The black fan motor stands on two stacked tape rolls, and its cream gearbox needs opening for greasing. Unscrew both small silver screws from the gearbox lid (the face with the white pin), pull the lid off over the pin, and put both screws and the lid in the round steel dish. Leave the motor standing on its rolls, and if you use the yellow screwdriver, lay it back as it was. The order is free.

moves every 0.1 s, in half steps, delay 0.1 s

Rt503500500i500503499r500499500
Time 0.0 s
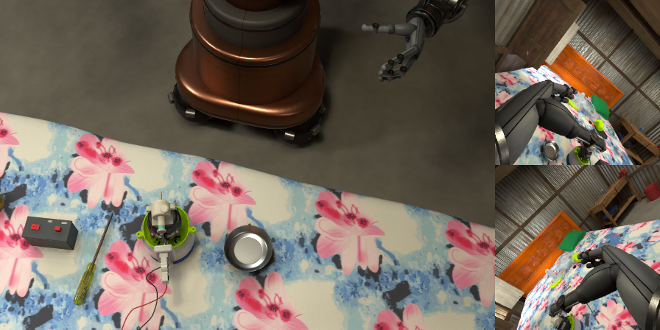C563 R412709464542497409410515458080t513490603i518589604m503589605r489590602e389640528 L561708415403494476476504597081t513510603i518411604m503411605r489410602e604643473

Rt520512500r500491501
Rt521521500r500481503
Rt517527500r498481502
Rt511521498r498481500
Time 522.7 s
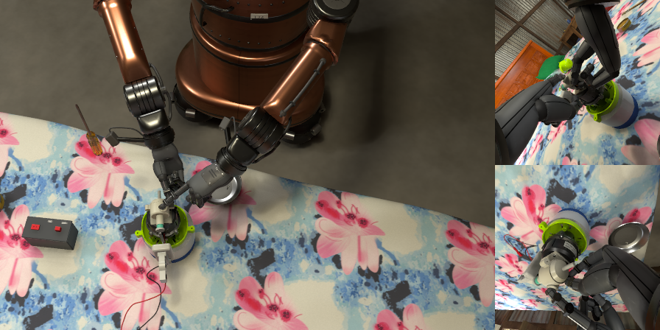C563 R465775370520516403519596519000t512532604i514546605m505537556r492535550e436717480 L477778371481597484581524554006t519440589i522378580m504466554r492468549e546725454

R502500500499500516500t501507497i502491496m500500498r500501498 Li501509509
R502498500499500514500t500506498i501492497
R502498500499500514500t500507498i501492497m500501498 Li501508508
R504498500499500512500t500507498i501491497r500500499 Li501508508
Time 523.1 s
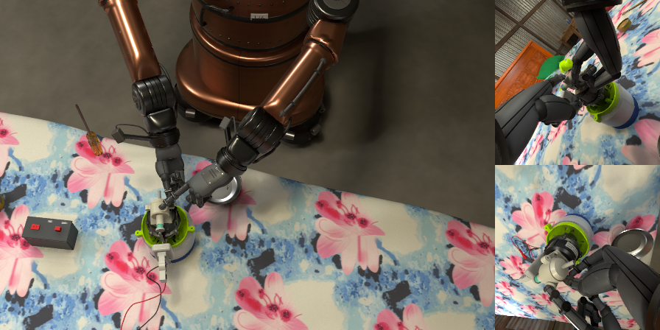C563 R464775371518517403507598519000t514532604i514546605m505537555r492536548e438712478 L477778371481597484581525554005t519440589i523379581m504466554r492468549e546725454

Li501509508
Rm500500499
R502500500i502490496
Li500509509
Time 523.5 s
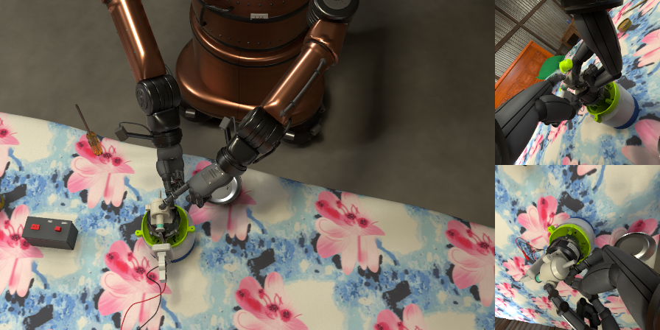C563 R464775371517517403502598518000t513533604i514546605m505538553r492536547e440711477 L477777371481597484580525554005t519440589i523380581m504466554r492468549e546725454

R502500500499500506500 Li500508508
R504500500499500514500 Li500506507
R504498500500500518500 Li500505506
R504498500498500520500
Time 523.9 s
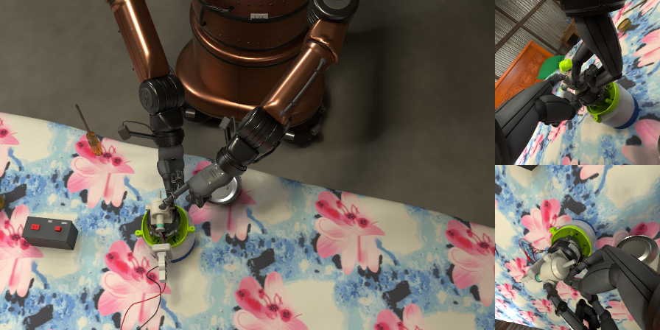C563 R465775371516518403495598517000t514533604i514545605m505538553r492536547e441709477 L477778371481597484581525554005t519440589i522379580m504466554r492468549e546725454

R504498500498500522500
R504498500498500520500 Li500506507
R504498500499500514500 Li501507508
Li501508509
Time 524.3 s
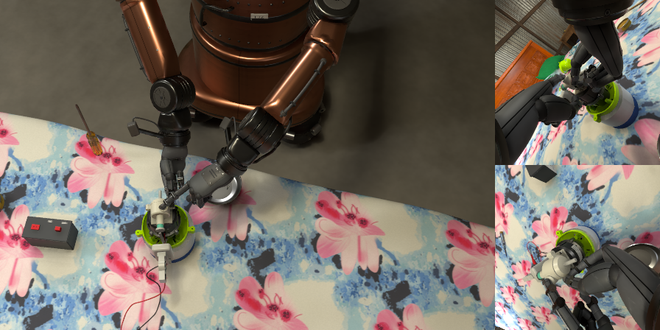C563 R465775370513518403480597515000t514533604i514546605m505538553r492536547e446707476 L477778371481597484581525554006t519440589i522378580m504466554r492468549e546725454

R502500500500500502500 Li501510510
hold
Li501507507
Rt498506497
Li501506506
